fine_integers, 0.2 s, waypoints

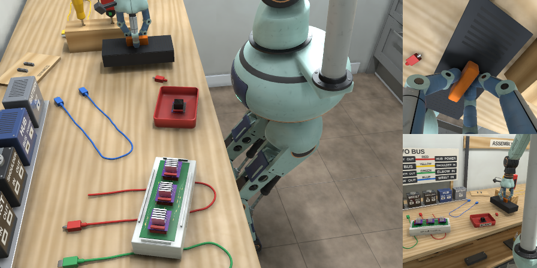R 333 -105 928, 0 0 -100, -1 -100 0, 9, tips 0 -22 146, 5 5 146, -7 5 144. Base. Camera 333 843 1444, -14 -71 -69, -98 19 0
33260,-10474,92819,31403,-172,-9,941,0,-2248,14641,490,474,14569,-733,492,14450,0,0,0

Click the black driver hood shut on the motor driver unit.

33239,-10062,94619,31407,-168,-10,0,0,-1157,14215,-642,-345,13812,116,-84,13935,-14,14,0
